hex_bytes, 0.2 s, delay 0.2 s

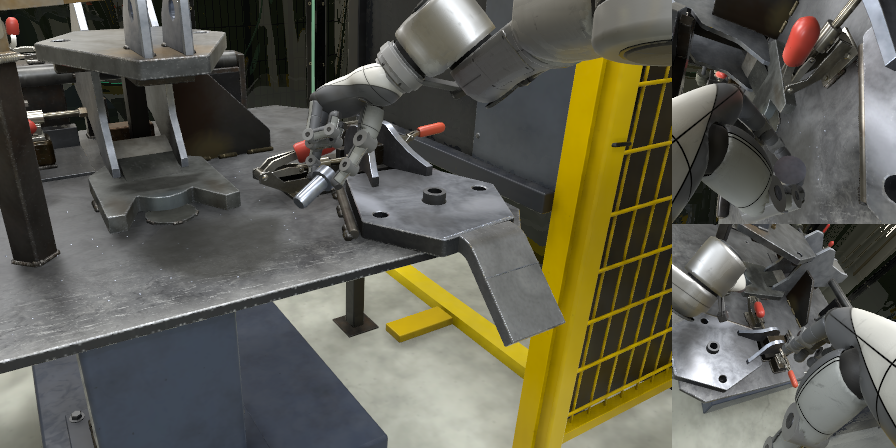R 346 14 819, 0 100 0, -96 0 27, 104, tips 9 -10 133, 25 112 135, 7 113 135, -11 113 131. L -13 257 717, -35 86 -37, 74 1 -67, 16, tips 15 -27 134, 16 -69 135, 7 -48 68, -11 -46 60. Camera 341, 0 42 91, 100 0 0

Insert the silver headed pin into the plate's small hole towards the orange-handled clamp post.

80080080080080080000080080080080080080080080080080080080081582A7CC8229C27EAFFF800800800800800800800800800800800800
